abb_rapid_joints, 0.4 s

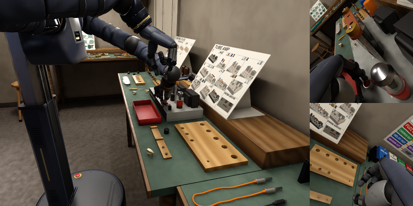R joints 102 84 -95 129 68 -69 49, 459 -331 312, 0 0 -100, 100 0 0, 6, tips 15 32 124, 15 62 125, 6 43 74, -10 40 66, -21 39 60. L joints 66 -15 -94 42 58 -116 159, 507 -3 69, -4 10 -99, 19 -98 -10, 18, tips -1 -30 123, 24 -63 126, 6 -63 125, -10 -40 66, -21 -39 60. Torso joints 790. Base. Camera 402 -915 450, 5 92 -38, 100 -6 0
T_ROB_R: MoveAbsJ [102.1,83.7,-95.2,128.9,67.8,-69.0,49.5], vmax, fine, tool0;
T_ROB_R: g_MoveTo 6.1;
T_ROB_R: Set_thumb [14.9,31.6,124.4];
T_ROB_R: Set_index [15.3,62.2,125.3];
T_ROB_R: Set_middle [6.3,43.3,74.2];
T_ROB_R: Set_ring [-9.6,40.3,65.6];
T_ROB_R: Set_little [-21.1,38.7,59.9];
T_ROB_L: MoveAbsJ [65.6,-14.6,-93.5,42.1,58.5,-115.6,159.5], vmax, fine, tool0;
T_ROB_L: g_MoveTo 17.6;
T_ROB_L: Set_thumb [-1.3,-30.4,122.8];
T_ROB_L: Set_index [24.4,-63.4,125.8];
T_ROB_L: Set_middle [6.3,-62.6,125.4];
T_ROB_L: Set_ring [-9.9,-40.3,65.7];
T_ROB_L: Set_little [-21.5,-39.1,59.7];
Set_torso [790.0];
Set_base [0.0,0.0,0.0];

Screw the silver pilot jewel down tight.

T_ROB_R: MoveAbsJ [102.0,83.2,-95.3,128.6,67.8,-69.0,49.6], vmax, fine, tool0;
T_ROB_R: g_MoveTo 6.2;
T_ROB_R: Set_thumb [14.8,31.5,124.4];
T_ROB_R: Set_index [15.1,62.4,125.3];
T_ROB_R: Set_middle [6.2,43.3,74.0];
T_ROB_R: Set_ring [-9.6,40.4,65.6];
T_ROB_R: Set_little [-20.9,38.7,59.8];
T_ROB_L: MoveAbsJ [65.9,-15.0,-93.7,40.4,57.8,-114.9,159.1], vmax, fine, tool0;
T_ROB_L: g_MoveTo 0.5;
T_ROB_L: Set_thumb [14.6,-42.0,124.4];
T_ROB_L: Set_index [23.3,-62.8,125.6];
T_ROB_L: Set_middle [6.3,-54.5,125.5];
T_ROB_L: Set_ring [-9.7,-40.0,65.9];
T_ROB_L: Set_little [-21.3,-39.1,59.7];
Set_base [-0.1,0.0,0.0];
